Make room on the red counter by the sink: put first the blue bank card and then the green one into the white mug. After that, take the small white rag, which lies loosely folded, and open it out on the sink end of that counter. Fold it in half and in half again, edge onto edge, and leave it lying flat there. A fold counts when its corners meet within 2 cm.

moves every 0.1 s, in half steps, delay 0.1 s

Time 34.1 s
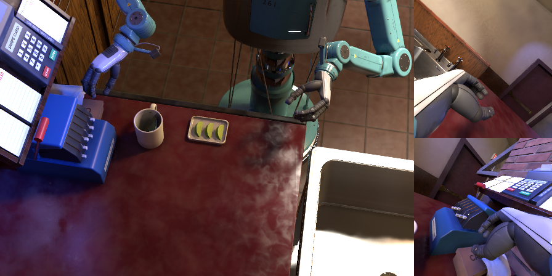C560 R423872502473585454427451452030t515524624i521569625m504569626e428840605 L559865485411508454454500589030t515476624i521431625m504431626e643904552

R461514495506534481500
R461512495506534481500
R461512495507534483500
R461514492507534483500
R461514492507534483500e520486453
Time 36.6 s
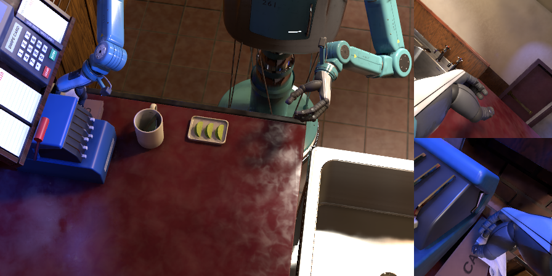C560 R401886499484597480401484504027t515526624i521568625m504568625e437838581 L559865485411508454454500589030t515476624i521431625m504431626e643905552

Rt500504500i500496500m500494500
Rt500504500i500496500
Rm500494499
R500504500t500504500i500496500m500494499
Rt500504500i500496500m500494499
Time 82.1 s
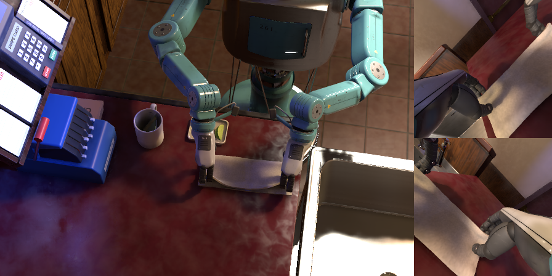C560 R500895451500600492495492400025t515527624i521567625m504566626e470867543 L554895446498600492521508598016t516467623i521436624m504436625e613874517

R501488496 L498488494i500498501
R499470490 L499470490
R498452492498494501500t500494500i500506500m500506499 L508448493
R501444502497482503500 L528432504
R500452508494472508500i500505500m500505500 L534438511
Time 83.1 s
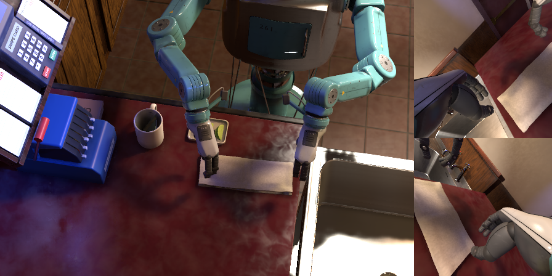C560 R500883451496599485530487406036t515521624i521572625m504572625e470863544 L562879447498600491521509597024t515473625i521434626m504434625e616867517

R499502504494462508500e491504505 L520492513
R499506504494462508500 L520494513
R499506504494462508500 L522494512
R499506504494462508500 L522494512e525496501
R501506504494462508500 L522494512
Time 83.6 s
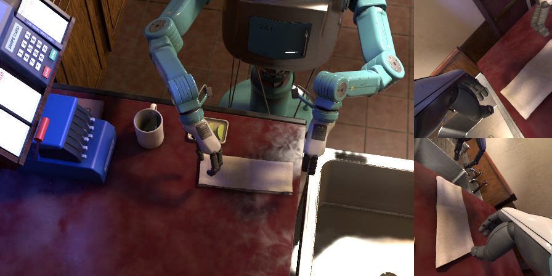C560 R500884452495597478561485422036t515521624i521572625m504572625e468865545 L567877450498600491520509597024t515473625i521434626m504434625e623868517

R499510504494462508500 L525492515
R497512505494462508500 L525492515
R497514503494462508500 L527494515
R497514503494462508500 L525494515
R497512503494462508500 L525494515
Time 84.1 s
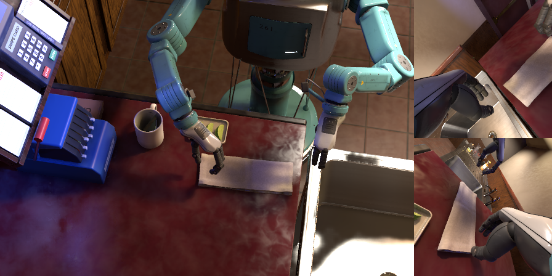C560 R499887453497596471585487449036t515521624i521572625m504572625e470867544 L574876454498600491520509598024t515473625i521434626m504434625e630868517

R497510503494466508500 L522494512
R499510502496472507500 L518494511
R499508502497482505500 L512496507
hold
hold
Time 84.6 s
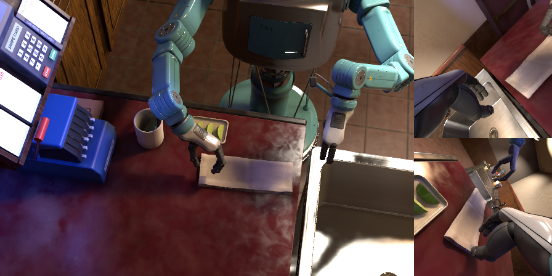C560 R499889454499594466595490471036t515521624i521572625m504572625e476865541 L579874457498600492520509598024t515473625i521434626m504434625e635869518

hold
R498522501
R498544501
R496550499
R498536499 L500500500
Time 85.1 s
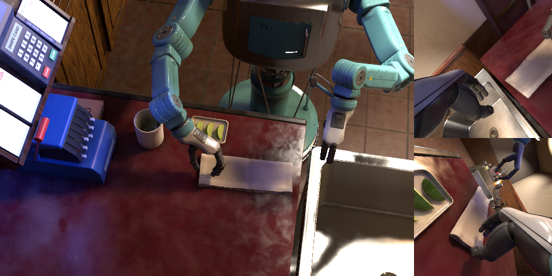C560 R498895454499594466595490471036t515521624i521572625m504572625e474868542 L579874457498600492521508598024t515473625i521434626m504434625e635869518

R500518500
R501508502
hold
hold
Rt501500501
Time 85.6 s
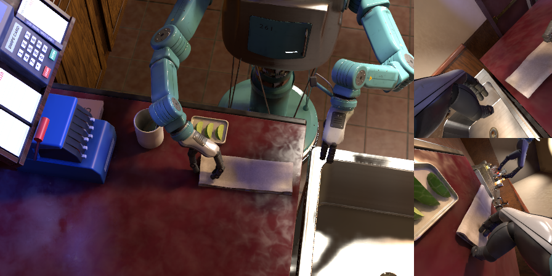C560 R498898454499594466595490471036t514521624i521572625m504572625e473871542 L579874457498600492521509597024t515473625i521434626m504434625e635869518

R498506501499500498500t501505500i500496500m500495500
R498506501498500494500
R498508499500500492500i500496500m500495500
R499508498500500494500t501504500i500496500m500495500
R500508500499500496500t501503500i500496500m500495500
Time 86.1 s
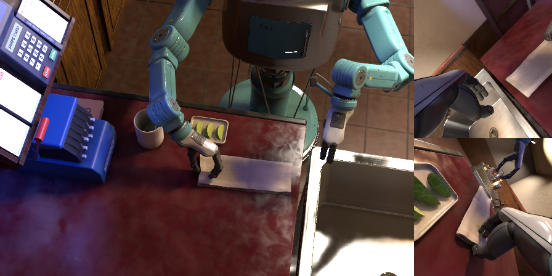C560 R498898454503594465595486471029t514525624i521569625m504567625e472872543 L579874457498600492521509598024t515473625i521434626m504434625e635869518

R500508500499500496500t501503500i500496500m500495500
R499508498501500496500t501504500i500495500m500495500
R499508498501500496500i500495500m500495500
Rt502504500i500495500m500495500
R499508498499500496500t502504501i500494500m500495500
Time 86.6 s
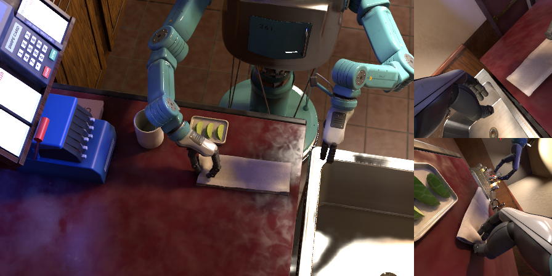C560 R498898454506593464594483471018t513528624i521563626m504560626e471873543 L579874457498600492520509598024t515473625i521434626m504434625e635869518

Ri500494500m500495500
R498508501499500496500t502504501i500494500m500494500
Rt502506500i500493500m500494500
R498510501501500496500t502507499i501493499m500494499
R500502500t502508499i500492499m500494499
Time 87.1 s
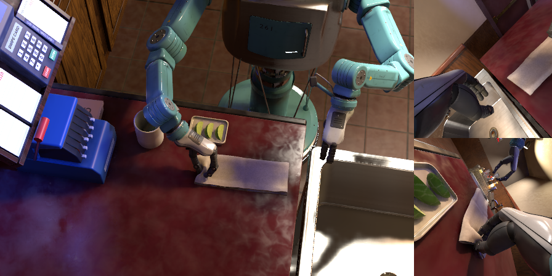C560 R498897454508592463594480471007t514533625i521557627m504552626e469875544 L579874457498600492521509598024t515473625i521434626m504434625e635869518

R502486499500500500500t501508499i500493498
R502472501t502510497i499493497m500496498
R505462503498500501500t503524491i499484493m501491495e496476501
R503468503t505536483i498477489m501486492
R500484500t506538481i497475488m501485492
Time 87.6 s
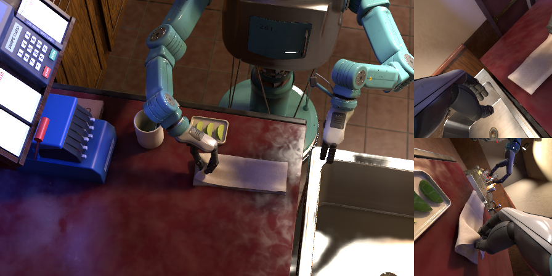C560 R499892454509592462594479472001t514536625i523551625m505551627e469872544 L579874457498600492521508598024t515473625i521434626m504434625e635869518

hold
Rm501485491
Rm502484491
R500502500i497477487
R500514500501500504500
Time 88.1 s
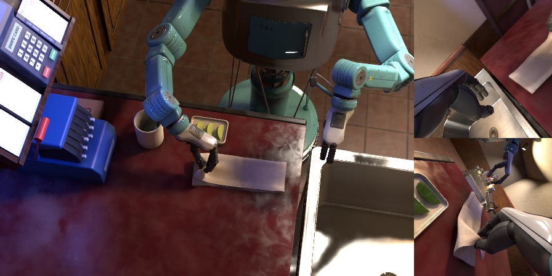C560 R499891454509592462594479472000t514535625i521550625m503551627e469871544 L579874457498600492521509598024t515473625i521434626m504434625e635869518

R499526498504500507500t506539480
R499530498505500509500t506539481i497477488
R501528498505500509500t506538481m503485492
R500518500t504528488i498487493m502493495
R500506500t502505497i500509501m501509498
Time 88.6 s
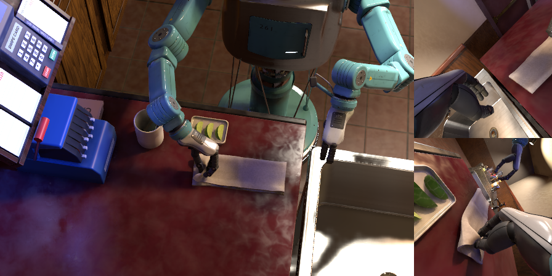C560 R499897454503594465595486471000t514535625i521550625m502550627e471872543 L579874457498600492521508598024t515473625i521434626m504434625e635869518

Rt501489500i500519500m501521501
Rt502485500i501520500m501517499
Rt501483501i501518499m501514500
Rt500492500i501513499m501505499
Rt500496500i500505500m500502500
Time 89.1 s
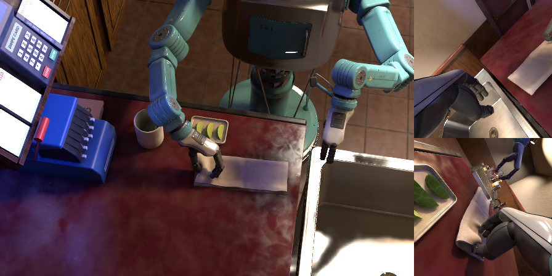C560 R499897454503594465595486471033t515523624i521572625m504571625e471872543 L579874457498600492521508598024t515473625i521434626m504434625e635869518

Ri500499501
Ri500496501m500499500
Rt500504500i499500500
Rt501509499i500499499m500497499
R498498501t501511498i500498499m500497499
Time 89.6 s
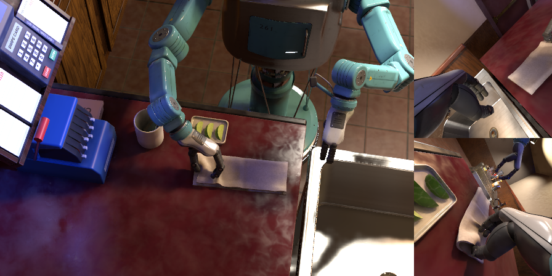C560 R499897454503594465595486471034t515523624i521573625m504571625e471872543 L579874457498600492521508598024t515473625i521434626m504434625e635869518

Rt501507499i500498500
Rt500502500
Ri500501500
Rt499498500
R499498498t500499500
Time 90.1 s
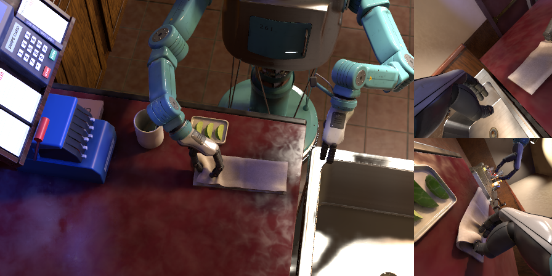C560 R499897454503594465595486471024t516531623i521572625m504568625e471872543 L579874457498600492521508598024t515473625i521434626m504434625e635869518

R499496498501500502500t500498500
R494482500503500510500
R490470503505500515500
R492474502504500513500t500494501i500498501m500503501
R496490501
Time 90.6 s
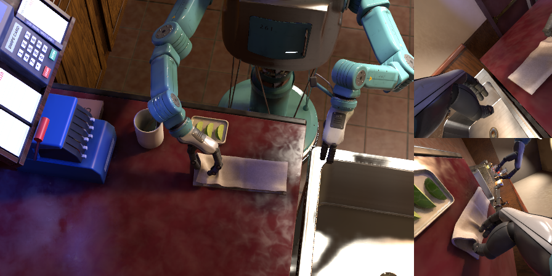C560 R497893454497594467595493471027t515529623i521572625m504568625e474867542 L579874457498600492520508598024t515473625i521434626m504434625e635869518

hold
hold
hold
R501514498
R501528496501500502500
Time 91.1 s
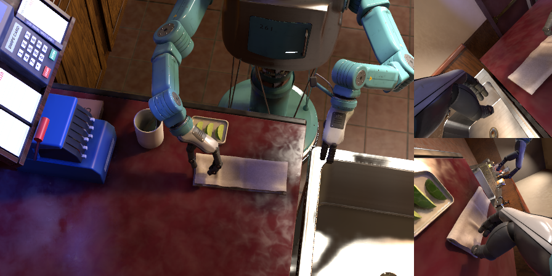C560 R497892454495594467595495471032t515524624i521570626m504571626e475865542 L579874457498600492521508598024t515473625i521434626m504434625e635869518

R501532496
R501526498
R500514500
Rt500499500
Ri500501500
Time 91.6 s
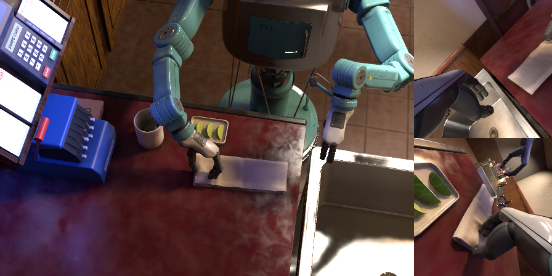C560 R497897454494594467596496471032t515523624i521570626m504571626e475868541 L579874457498600492521509597024t515473625i521434626m504434625e635869518

hold
hold
R498508501499500498500i501502500
R498508501498500494500t500502500i501498500m500497500
R498508499500500494500t500505500i501495500m500495500
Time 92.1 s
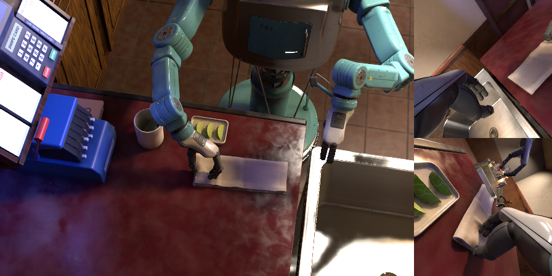C560 R497898454496594467595494471032t515523624i521570625m504571626e474869542 L579874457498600492521509598024t515473625i521434626m504434625e635869518

R498508499i500496500m500494500
R500508500499500498500t500504500i500495500m500494500
R498508501t500504500i500495500m500494500
R496508501499500498500t500504500i500495500m500494500
R496508499501500498500i500494500m500494500
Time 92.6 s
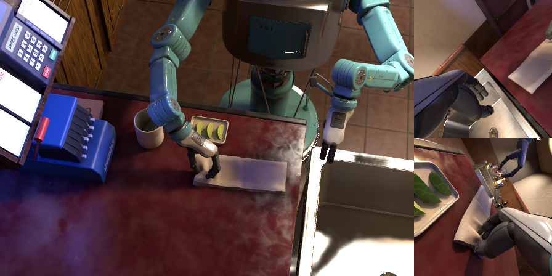C560 R497898454499594466595490471020t515529624i521565626m504563626e473871542 L579874457498600492521509598024t515473625i521434626m504434625e635869518

R498508499501500496500t501504500i500494500m500494500
R498508499501500496500t501504500i500494500m500494499
R496508501499500496500i500494499m500494499
R496508501499500496500t500504500i500493499m500494499
Rt500505500i500494500m500495500
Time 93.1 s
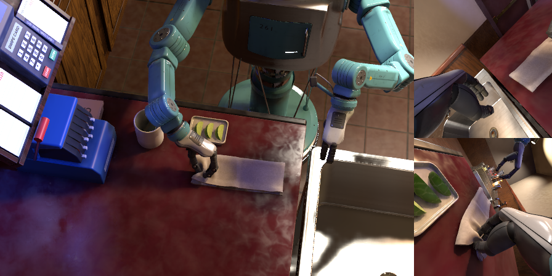C560 R497898454503593465595486471008t515533624i521558626m504555625e472871543 L579874457498600492521509598024t515473625i521434626m504434625e635869518

R498506499501500498500i500494500m500495500
R500494500499500498500t501506500i500499500m500494500
R502480501t501509498i500493498m500496498
R504466501498500501500t503523491i499484493m501491495
R509462502t505536484i498475489m501487492
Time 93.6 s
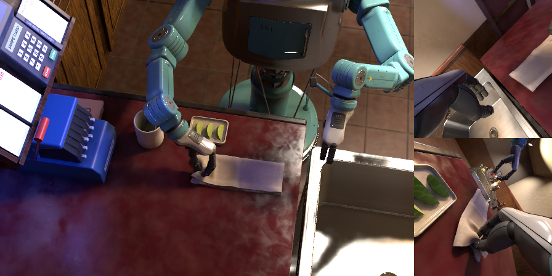C560 R497895454504593464595484471004t514535625i521555626m504552627e471872543 L579874457498600492521508598024t515473625i521434626m504434625e635869518

R507476502498500501500t505539481i497473487m501485492
R502492499t505538481
Ri497475487
R500498500t505539480
hold
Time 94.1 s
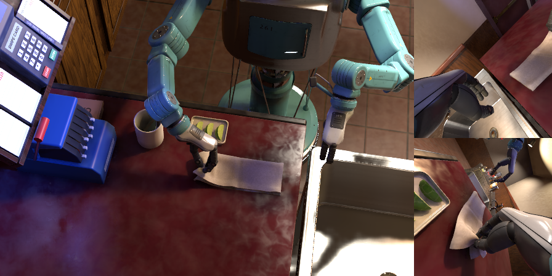C560 R498891454504593463595485472001t515536625i522552626m505551626e471869543 L579874457498600492521508598024t515473625i521434626m504434625e635869518

R506494500i497475487
R516486497500502500500
R532474497
R543464496498504501500
R553464495
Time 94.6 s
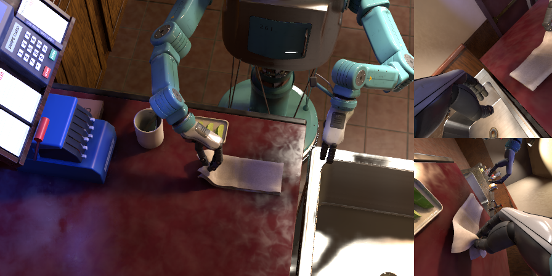C560 R503887453504593463594484471001t515536625i521552626m505551626e473868542 L579874457498600492520508598024t515473625i521434626m504434625e635869518

R559470495498502501500e522480496
R563482494498504501500
R565490493498504501500
R565502493498502501500
R565514493496502501500
